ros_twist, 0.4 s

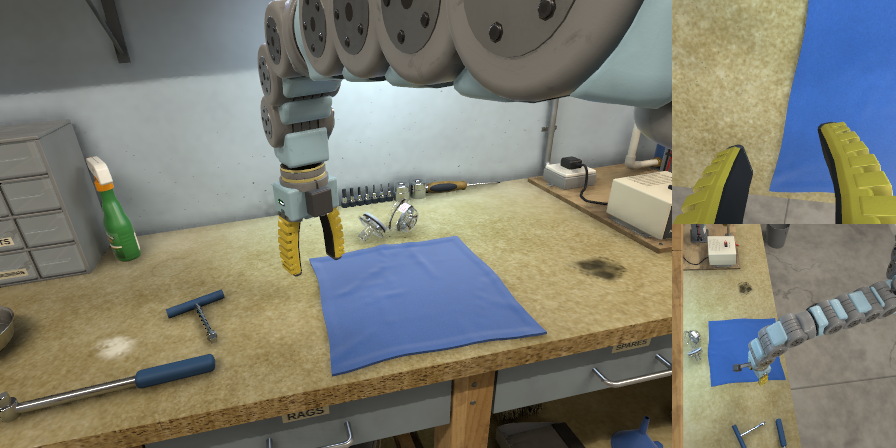R 95 -665 110, 0 0 -100, -100 9 0, 57. Base. Camera 405 -183 444, -54 -72 -43, -78 63 -8

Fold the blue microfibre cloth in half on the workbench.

twist: {linear: {x: -0.054, y: -0.007, z: -0.056}, angular: {x: 0.00, y: -0.01, z: -0.53}}
gripper: {position: 0.056}
cmd_vel: {linear: {x: 0.000, y: 0.000}, angular: {z: 0.000}}
